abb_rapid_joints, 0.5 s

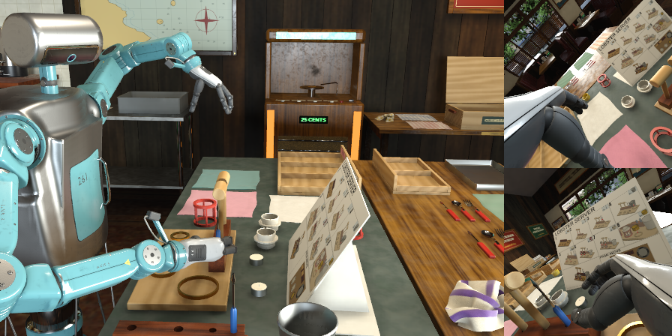R joints 28 57 -51 117 16 -8 115, 466 -111 113, 12 95 -30, 99 -12 2, 36, tips 15 21 124, 21 72 125, 4 73 125. L joints 12 112 19 120 105 -66 29, 411 349 353, 0 0 -100, -99 15 0, 96, tips 15 12 123, 21 -106 124, 4 -106 125. Torso joints 328. Base. Camera 567 -1133 601, -1 96 -28, 100 2 1
T_ROB_R: MoveAbsJ [27.9,57.1,-51.2,116.8,16.1,-8.4,114.7], vmax, fine, tool0;
T_ROB_R: g_MoveTo 36.2;
T_ROB_R: Set_thumb [14.8,21.2,124.2];
T_ROB_R: Set_index [21.3,72.2,125.2];
T_ROB_R: Set_middle [3.7,72.6,125.0];
T_ROB_L: MoveAbsJ [12.2,111.8,18.9,120.2,104.6,-66.3,29.1], vmax, fine, tool0;
T_ROB_L: g_MoveTo 96.0;
T_ROB_L: Set_thumb [15.1,12.0,123.1];
T_ROB_L: Set_index [21.2,-105.6,124.2];
T_ROB_L: Set_middle [4.1,-106.2,125.3];
Set_torso [327.8];
Set_base [0.0,0.0,0.0];

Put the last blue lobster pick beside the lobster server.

T_ROB_R: MoveAbsJ [-2.3,49.2,-19.9,125.2,1.6,-19.7,119.4], vmax, fine, tool0;
T_ROB_R: Set_thumb [14.9,21.1,124.2];
T_ROB_R: Set_index [21.3,71.5,125.1];
T_ROB_R: Set_middle [3.8,72.7,125.0];
T_ROB_L: MoveAbsJ [12.1,111.9,18.9,120.1,104.6,-66.2,29.1], vmax, fine, tool0;
Set_base [0.1,0.1,0.0];
